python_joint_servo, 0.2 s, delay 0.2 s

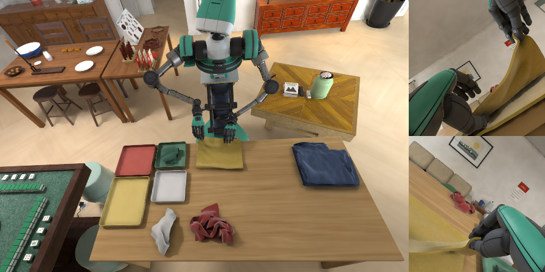R joints 75 54 -107 120 -16 -64 106, 520 -131 119, 56 4 -83, 83 6 56, 0, tips 13 38 125, 21 51 126, 4 49 127, -13 47 122, -27 49 109. L joints 43 30 -95 88 -71 -69 124, 511 18 43, 86 -18 -48, -47 10 -88, 40, tips 15 -19 124, 21 -74 125, 4 -74 125, -13 -75 122, -27 -77 109. Torso joints 288. Base. Camera 1280 -20 1108, -61 -8 -79, -1 100 -9
right.servo_j([1.317, 0.939, -1.874, 2.091, -0.285, -1.120, 1.844])
right.gripper.move(0.000)
right.move_thumb(0.013, 0.038, 0.125)
right.move_index(0.021, 0.051, 0.126)
right.move_middle(0.004, 0.049, 0.127)
right.move_ring(-0.013, 0.047, 0.122)
right.move_little(-0.027, 0.049, 0.109)
left.servo_j([0.752, 0.523, -1.660, 1.539, -1.236, -1.207, 2.164])
left.gripper.move(0.040)
left.move_thumb(0.015, -0.019, 0.124)
left.move_index(0.021, -0.074, 0.125)
left.move_middle(0.004, -0.074, 0.125)
left.move_ring(-0.013, -0.075, 0.122)
left.move_little(-0.027, -0.077, 0.109)
torso.move(0.288)
base.move(0.000, 0.000, 0.000)

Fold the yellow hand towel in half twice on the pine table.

right.servo_j([1.317, 0.939, -1.874, 2.091, -0.284, -1.120, 1.843])
right.move_thumb(0.018, 0.064, 0.116)
right.move_index(0.020, 0.038, 0.121)
right.move_middle(0.005, 0.041, 0.122)
left.servo_j([0.761, 0.599, -1.687, 1.583, -1.257, -1.223, 2.208])
